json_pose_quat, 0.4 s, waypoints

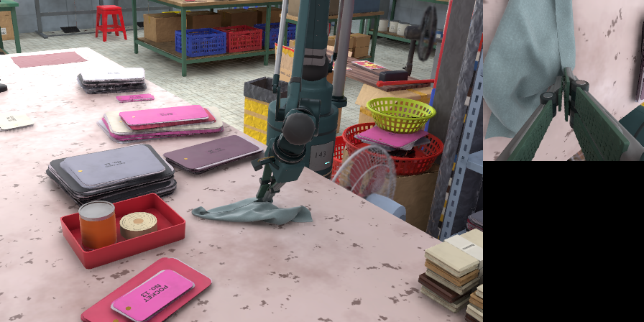R 444 -519 793, -48 10 -87, -85 17 49, 1. Camera 1521 -1387 1515, -74 53 -41, 57 82 3
{"arm": {"position": [0.444, -0.519, 0.793], "rotation": [0.162, 0.611, -0.749, -0.198], "gripper": 0.001}}

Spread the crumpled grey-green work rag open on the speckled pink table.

{"arm": {"position": [0.447, -0.522, 0.801], "rotation": [0.151, 0.607, -0.757, -0.188], "gripper": 0.000}}
